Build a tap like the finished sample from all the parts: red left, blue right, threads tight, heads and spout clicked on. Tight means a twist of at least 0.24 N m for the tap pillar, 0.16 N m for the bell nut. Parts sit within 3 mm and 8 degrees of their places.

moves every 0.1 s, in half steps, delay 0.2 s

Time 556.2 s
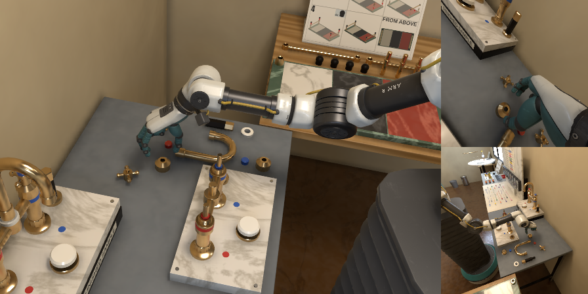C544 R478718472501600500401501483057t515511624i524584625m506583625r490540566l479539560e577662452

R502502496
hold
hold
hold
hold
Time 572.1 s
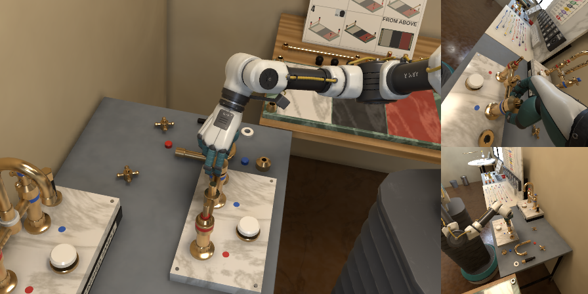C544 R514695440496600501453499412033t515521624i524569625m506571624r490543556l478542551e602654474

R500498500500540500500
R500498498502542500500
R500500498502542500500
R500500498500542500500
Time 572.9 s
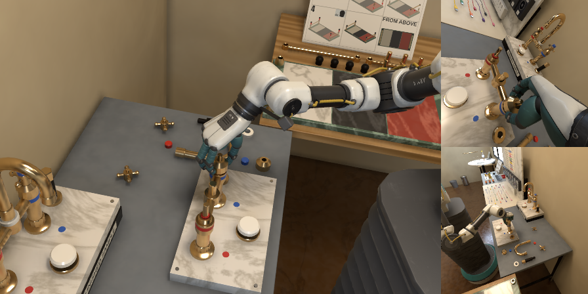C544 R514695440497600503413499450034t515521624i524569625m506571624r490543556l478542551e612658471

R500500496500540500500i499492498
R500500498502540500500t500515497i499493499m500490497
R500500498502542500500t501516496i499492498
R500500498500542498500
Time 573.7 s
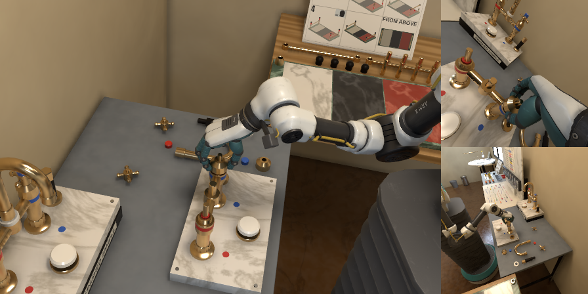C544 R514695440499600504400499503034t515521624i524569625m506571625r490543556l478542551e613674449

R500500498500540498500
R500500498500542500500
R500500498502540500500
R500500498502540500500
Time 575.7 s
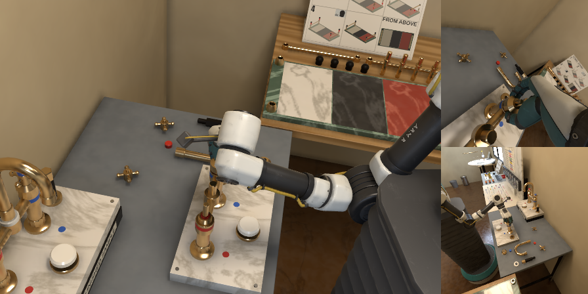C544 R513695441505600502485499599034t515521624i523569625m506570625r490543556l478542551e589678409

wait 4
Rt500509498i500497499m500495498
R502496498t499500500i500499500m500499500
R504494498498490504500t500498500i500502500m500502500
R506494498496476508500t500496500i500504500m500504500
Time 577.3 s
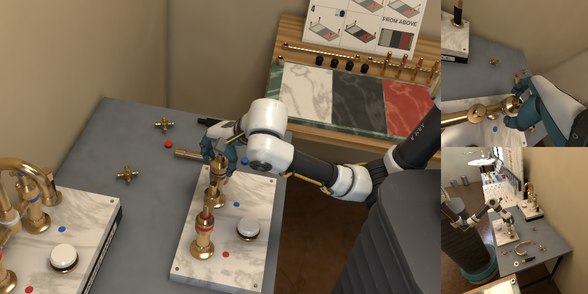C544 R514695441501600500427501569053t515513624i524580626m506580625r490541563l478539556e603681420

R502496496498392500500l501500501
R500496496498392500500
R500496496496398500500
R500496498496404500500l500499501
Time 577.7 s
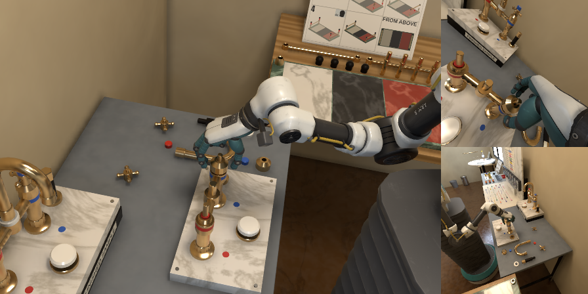C544 R514694441501600501400501501053t515513624i524580626m506580625r490540565l478540558e612672452

R498496498498416500500
R496496498498424500500
R498496498498430500500
R500498498498432500500
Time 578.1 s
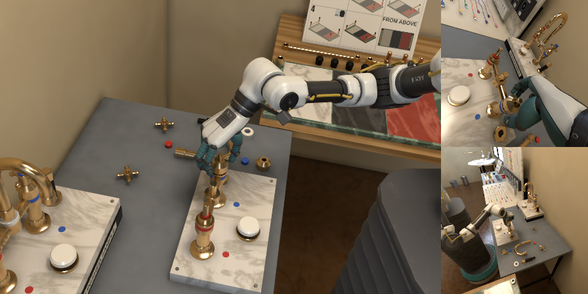C544 R515694441501600501417501445053t515513624i524580626m506580625r490540566l479539559e609655474

R500498500498434500500
R500498498500432498500
R500496498500432498500
R500496496500434500500
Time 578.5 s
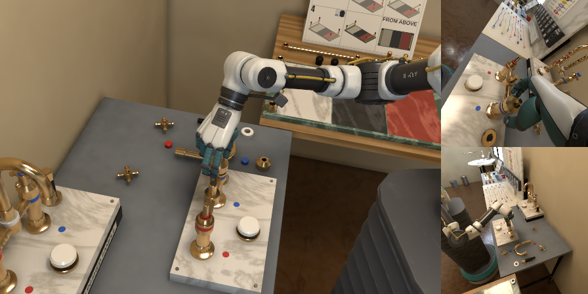C544 R514695441500600500457500410053t515513624i524580626m506580625r490540566l478539559e600655473

R500496498500444500500
R502496498500456500500
R502496498500474500500
R502496498500488500500
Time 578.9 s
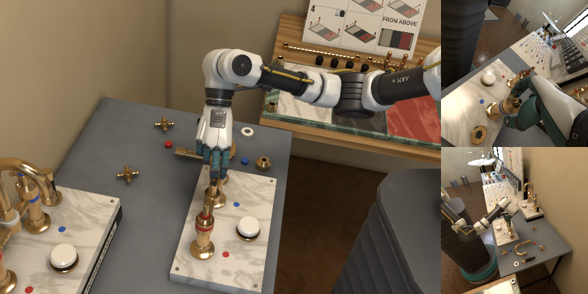C544 R514694441500600500500500400053t515513624i524580626m506580625r490540566l478539559e588659464

hold
hold
Rt500504500i500496500m500497500
Rt500505500i500495500m500495500
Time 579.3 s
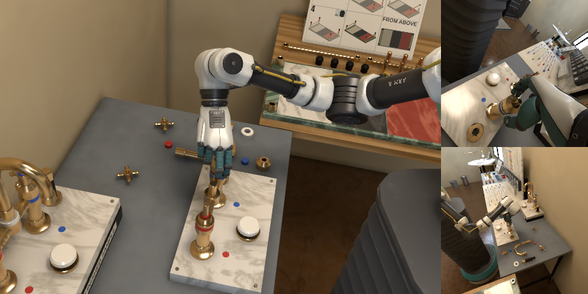C544 R514694441500600500512500401053t515513624i524580626m506580625r490540566l478539559e585659461

Rt500505500i500495500
Rt500504500i500495500m500495500
Rt500504500i500494500m500495500
Rt500504500i500494500m500495500
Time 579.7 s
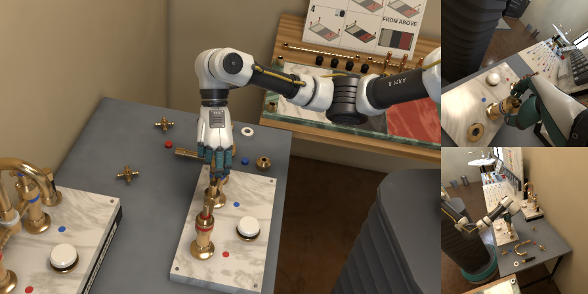C544 R514694441500600500512500401043t515517624i524575626m506576625r490540566l478539559e585659461

Rt500504500i500494500m500495500
Rt500501500i500498500m500499500
Rt501508499i499496499m500497499r500500499l501500499
Rt501515497i499493498m500494498r500500497l501500497
Rt501518496i498491497m500493497
Rt501516496r500500497
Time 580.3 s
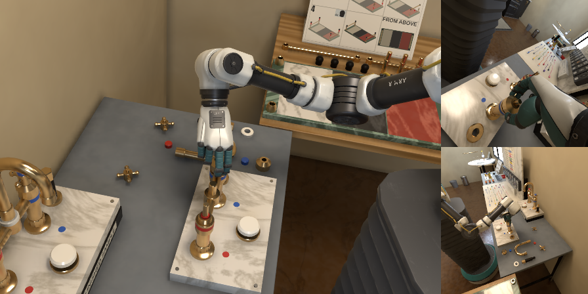C544 R514694441500600500512500401037t515519625i524571626m506572625r490540566l478539559e585659461

Rt501517496i499489497m499491497r500500497l501500498
Ri499489498l501501498
Rr500500497l500501498
Rm500491498r500500497l500500498
R500498498500502500500l500500498
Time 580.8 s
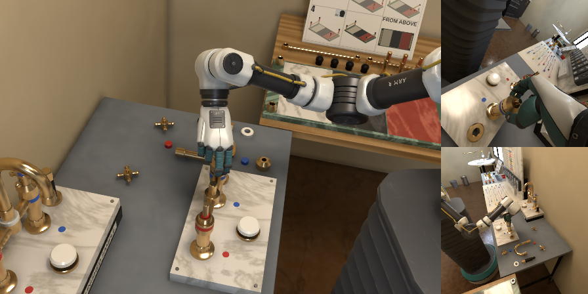C544 R514694441500600500512500401034t515522624i524570625m506571625r490540561l479539555e585659461

R500498498500508500500r500501497l500501498
R500500498502514500500
R500500498502520500500
R500500498500528500500r500501499l500501499
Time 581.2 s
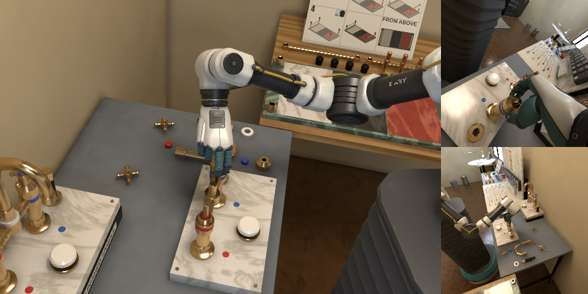C544 R514694441500600500510500400034t515522624i524570626m506571625r490540558l479540553e585659462

R500500498500540500500
R500500498500548500500
R500500498500552500500r499501499
R500500498500554500500
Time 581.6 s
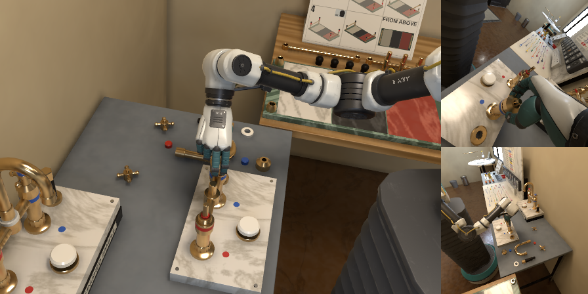C544 R514694441500600500491500400034t515521624i524570625m506571625r490542557l478541551e590658466

R500500498500554500500
R500500498500554500500
R500500498502554500500
R500500498502554500500
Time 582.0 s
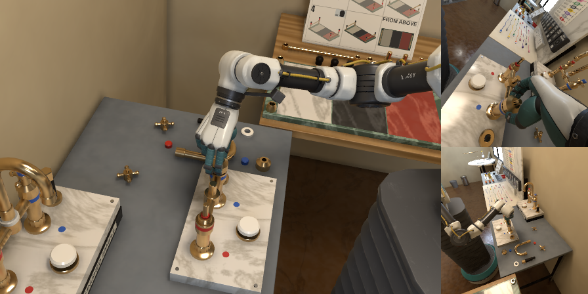C544 R514694441501600500457500410034t514521624i524570625m506571625r490542556l478542551e600655472

R500500498500554500500
R500500498500556500500
R500500498502562500500
R500502498502570500500
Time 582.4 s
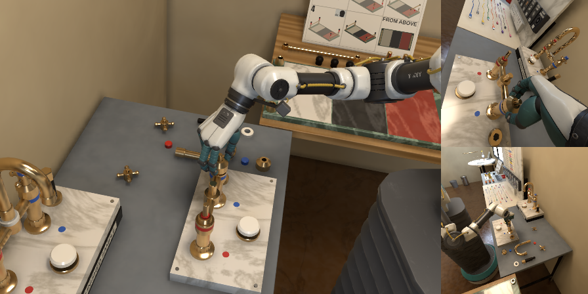C544 R514694441501600500427501431034t514521624i524569625m506571625r490542556l478542551e607654475

R500502498502578500500
R500502498502584500500
R500502498502586500500t503518496r500501500
R500502498502588500500
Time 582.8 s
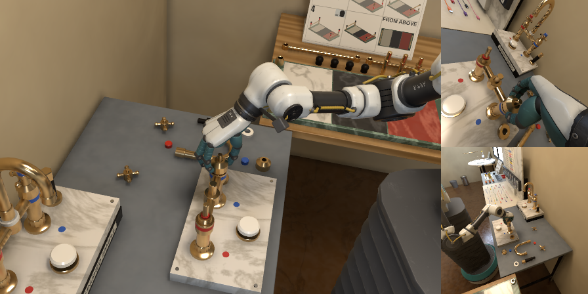C544 R514694440501600500405501470034t514521624i524569625m506571625r490542556l478542551e612663466

R500502498500588498500
R500502498500588498500
R500500498502588498500
R502500498502588498500
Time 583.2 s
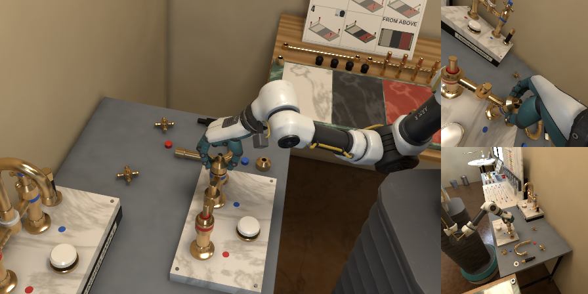C544 R514695440500600499404500528034t515521624i524569625m506571625r490543556l478542551e610678439

R502500498502588498500
R502500498502586498500
R502500498502586498500
R502500498500582498500
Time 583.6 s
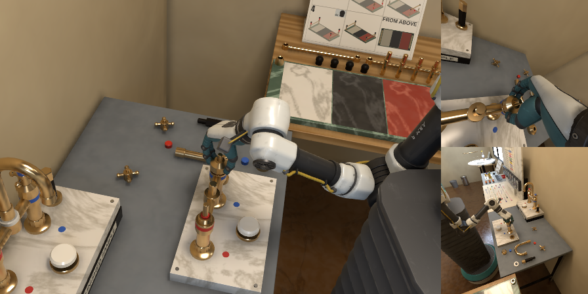C544 R514695441500600499437501577034t515521624i524569625m506570625r490543556l478542551e601681417

R502500496500566498500
R502500496500546500500
hold
R502500496500508500500
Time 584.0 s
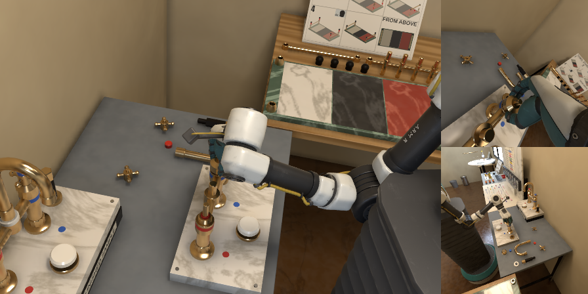C544 R513695441500600499481501598034t515521624i524569625m506570625r490543556l478542551e590679409

hold
R502500496500500498500
hold
hold
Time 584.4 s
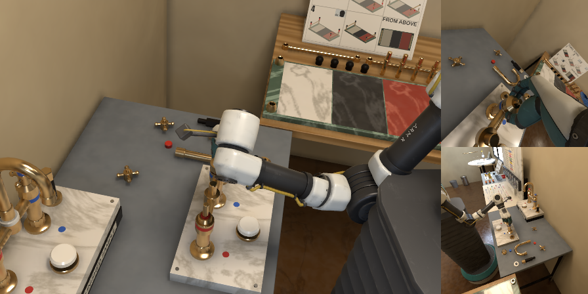C544 R513695441500600500496500600034t515521624i524569625m506570625r490543556l478542551e588678408

Rt501511498i499494499m500495499
Rt500502500i500499500m500499500
Rt500498500i500502500m500502500
Rt500496500i500504500m500504500
Rt500492500i500509500m500508500r500499501l500499501
R500498498i499510500m500508500r500500503l500499504
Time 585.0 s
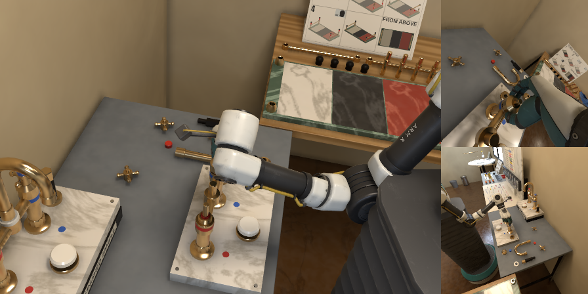C544 R513695441500600500496500600037t515520624i525571626m506572625r490543556l478542551e588678408

Rt500497500i499506500m500505500r500499504l500499503
Ri499501500m500501500r500499503l501498505
R502496498500496500500r500497504l500500503
R502496498500484500500r500498504l500500503
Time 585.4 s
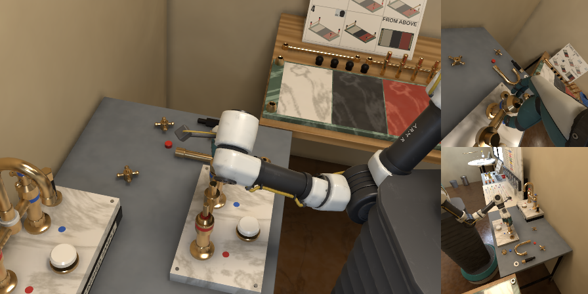C544 R513695440500600500495500600052t515514624i524581626m506580626r490542560l478540554e588678408

R502496498500472500500l500500502
R500496498500458500500r500500502
R502496498500440500500r500500502l501500501
R502498500500416500500r500500502l501500501
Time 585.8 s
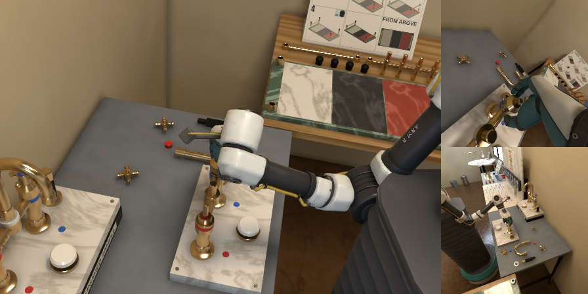C544 R513695440501600500486501599050t515514624i524579626m506580626r490540563l478540558e590679409

R502498500500398502500
R502496498500390502500
R502496498500388502500
R502496496498388500500
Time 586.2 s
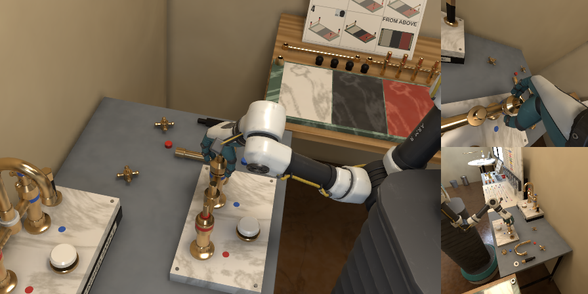C544 R514695441501600500438501578050t515514624i523579626m506580626r490540566l479540559e601681416

R502496496498388500500
R500496494498390500500
R500498494498394500500
R500498496496398500500
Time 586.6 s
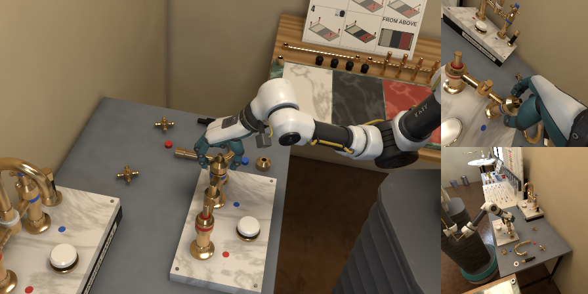C544 R514695441501600501400501504050t515514624i523579626m506580626r490540566l479540559e612676446

R500498498496406500500
R498496498498418500500
R498496498498426500500
R498496498498430498500
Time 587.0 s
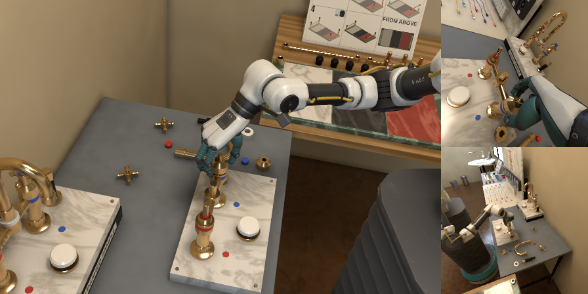C544 R515695441500600501419501441050t515514624i523579626m506580626r490540566l479540559e611658472

R498496498498432498500
R498496498498432500500
R500496498500432500500
R500496498500434500500
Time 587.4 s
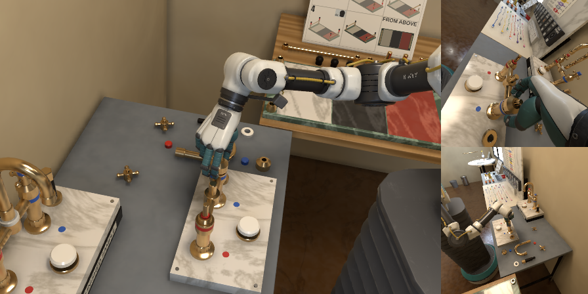C544 R514695441501600501456501410050t515514624i523579626m506580626r490540566l479540559e601655473

R500496498500436500500
R500498498500448500500
R500498498500462498500
R500496498
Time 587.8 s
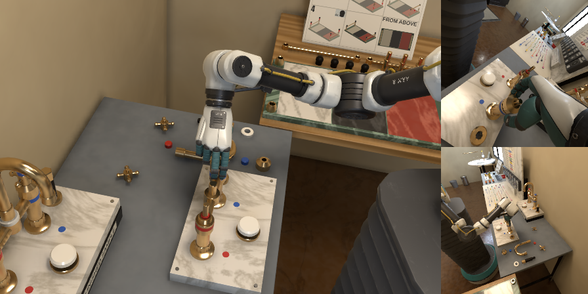C544 R514695441500600500499500400050t515514624i523579626m506580626r490540566l479540559e590659465

R502496498502494500500
hold
R502496498500500500500
hold
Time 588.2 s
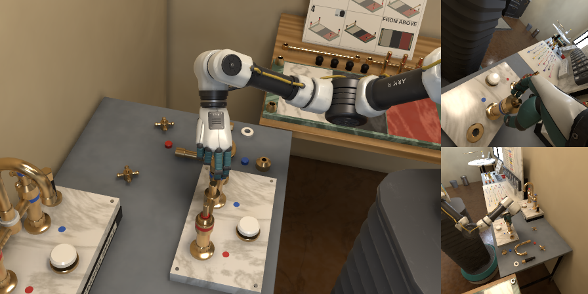C544 R514695441500600501512501401050t515514624i523579626m506580626r490540566l479540559e585660461

hold
Rt500502500i500497500m500497500
Rt500505500i500495500m500495500
Ri500494500m500495500
Rt500505500i500494500m500495500
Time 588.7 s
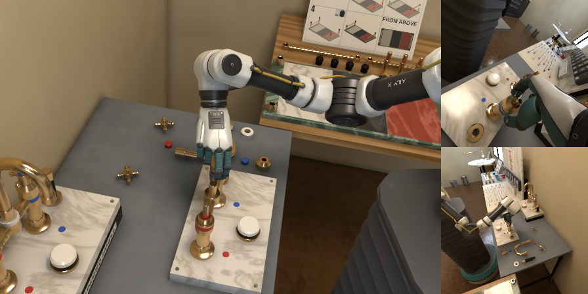C544 R514695441501600500512500401050t515514624i523579626m506579626r490540566l479540559e584660461

Rt500504500i500493500m500495500
Rt500499500i500493500m500495500
Ri500498500m500495500
Ri500499499m500494500
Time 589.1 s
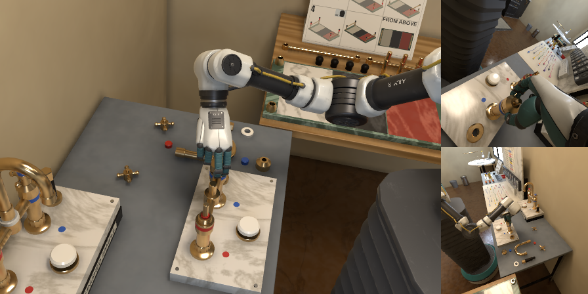C544 R514695441501600500512500401040t515518624i523572626m506573626r490540566l479540559e584660461

Rt500507499i500495499m500498499
Rt501513498i499491498m500495498r500501498l500500498
Rt501517497i499490498m500494497r500500497
Rt501513498i499492498l501500497
R502498498500502500500r500500497
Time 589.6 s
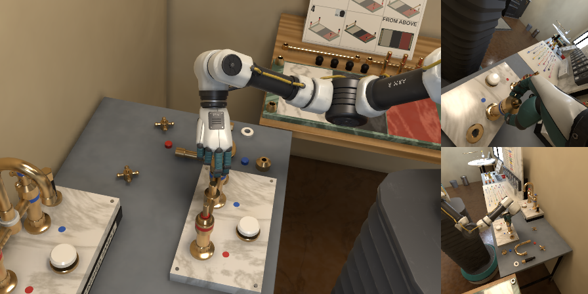C544 R514695441501600500512500401036t515519624i524569626m506569626r490540565l479540559e584660461

R502500498500506500500r500500497l501501498
R502500498502512500500i499492498l500500498
R502500498502520500500r500500497l500500498
R502500500500528500500t501514498i499491498l500500498
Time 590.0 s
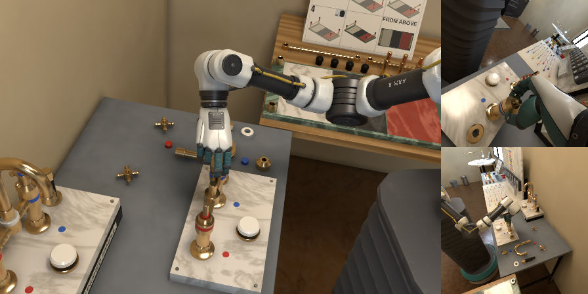C544 R514695441501600500510500401035t515519624i524569626m506569625r490540562l479540556e585660461

R502500500500538500500t502516497m499493498r500501497l500501498
R502500500500548500500t502518497i498490498l500501498
R502500500500552502500t503517497r500501498l500501498
R502500500500554502500r500501499
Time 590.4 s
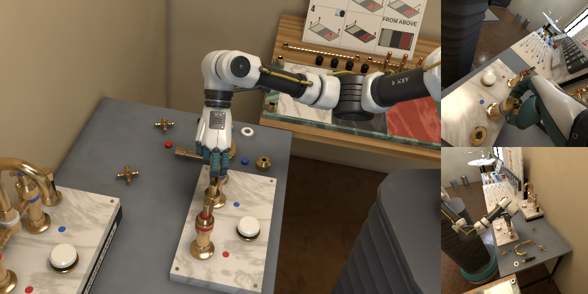C544 R514695441501600501492501400034t514519624i525568625m506569625r490540559l479540553e590659465

R500500498500554500500m500492497r500501499l500501499
R500500498500554500500
R502500498500554500500
R502500498500554500500r499501499
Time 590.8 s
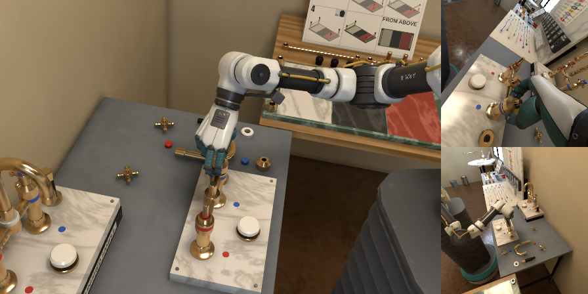C544 R514695441500600500458500409034t514520624i524569626m506569625r490541557l478541551e599655472

R502500498500554500500
R502500498502556500500
R504500498502560500500
R504500498500568500500
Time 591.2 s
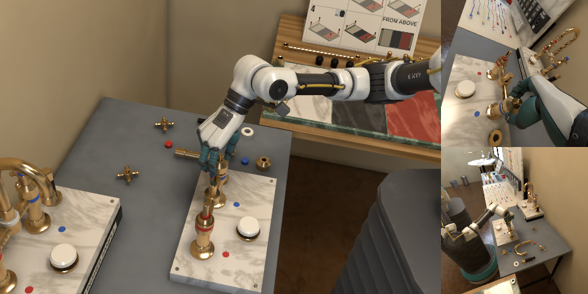C544 R514695441501600500428500431034t514520624i524569626m506569625r490542556l478542551e607655474

R502500498500578500500
R502500498502584500500
R502500498502588500500
R502500498502588500500
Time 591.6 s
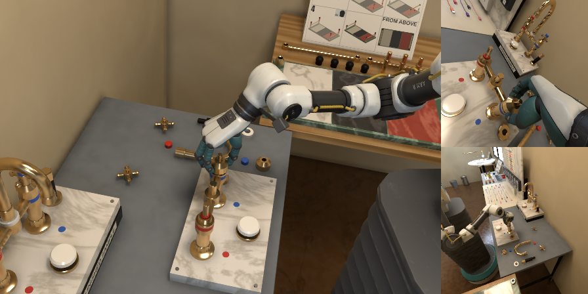C544 R514695441500600500405500469034t514520624i524569626m506569625r490542556l478542551e613663466

R504500498500588498500
R504500498500588498500
R504500496502588498500t503516497i498488497m500492498r500501500
R504500496502588498500
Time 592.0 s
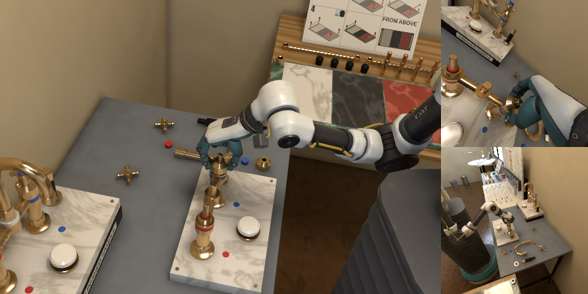C544 R514695441500600499404500526034t515520624i524569626m506569625r490542556l478542551e611678440

R502500496502588498500
R502500498502588498500
R502500498502588498500
R504500496500582498500
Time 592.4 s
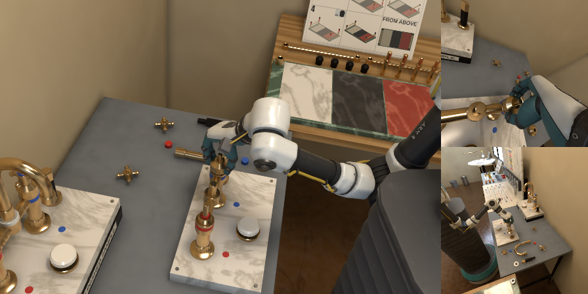C544 R514695441500600499435501576034t515520624i524569626m506569625r490543556l478542551e602681417

R502500496500568500500
R502498496500548500500
R502498496500526498500
hold
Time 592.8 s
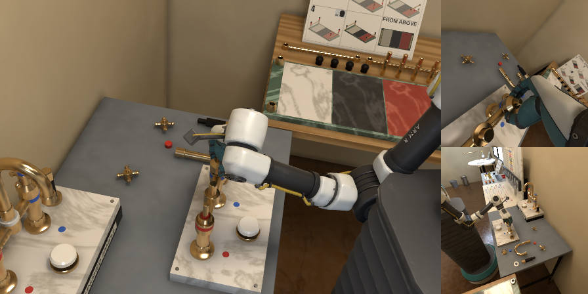C544 R514695441500600500479500598034t516520624i524569626m506569625r490543556l478542551e591679409

hold
hold
hold
Rt501511498i499492498m500495499
Rt500503500i500498500m500499500
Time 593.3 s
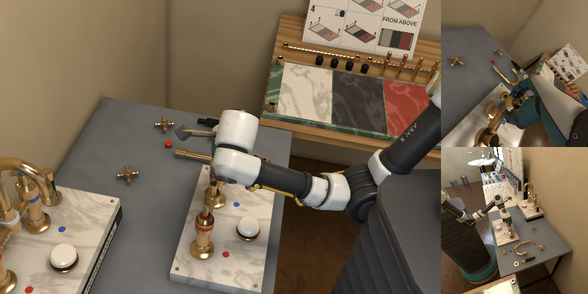C544 R514695441501600500495500600035t516520624i524569626m506570626r490543556l478542551e588678409

Rt500498500i500502500m500501500
Rt500496500i500504500m500503500
Rt500494500i499508500m500507500r500500501l500500501
R500498496t500493500i499511499m500510499r500498503l501498503
Rt500497500i500507499m500507499r500498506l501497504
Rm500503500r500499504l500499503
R502496498500496502500t500501500i500499500r500500503l500499502
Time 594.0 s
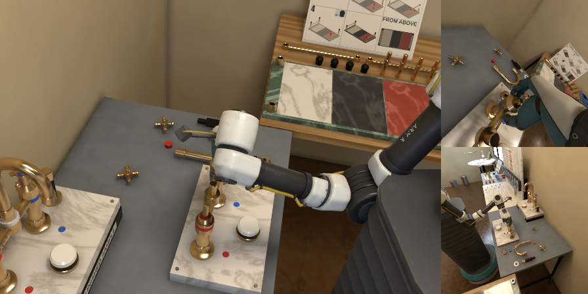C544 R514695440501600499495501600048t515514625i524577626m506577626r490542557l478542552e588678408

R502496498500486502500r500500502l500500502
R502496498500474500500r500500502
R500496500500460500500r500500502l500500502
R500496500500444500500r500500502
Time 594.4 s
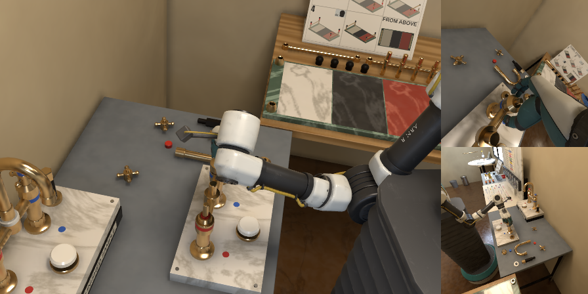C544 R514695440500600499492501600051t515514625i524580625m506580626r490541562l478539556e589678408

R500498498500418500500r500500502l500500502
R502498496500400500500
R502496498500390502500r500499501
R502494500500388502500r500499501l501500501
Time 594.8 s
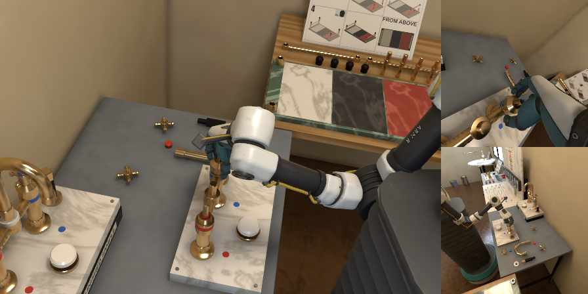C544 R513695440501600499463501593051t515514625i523579625m506580626r490541564l478539557e597680412

R502496498500390502500
R500496498498392500500
R500496496498392500500
R500496496498394500500
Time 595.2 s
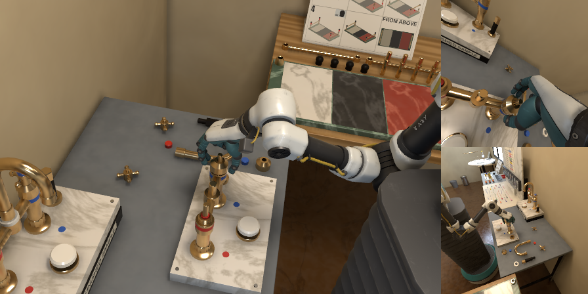C544 R514695441501600501406500535051t515514625i523579625m506580626r490540566l479539559e609679435

R500498496498398500500
R500496498498406498500
R500494498496416500500
R498494498496424500500
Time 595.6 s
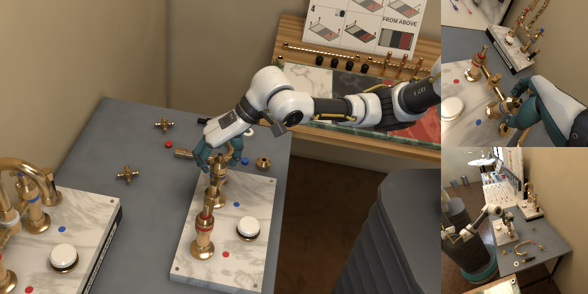C544 R514695441501600502407501464051t515514625i523579625m506580626r490540566l479539559e612662467

R498498498498430500500
R500498498498432500500
R500498498498432498500
R500496500500432498500
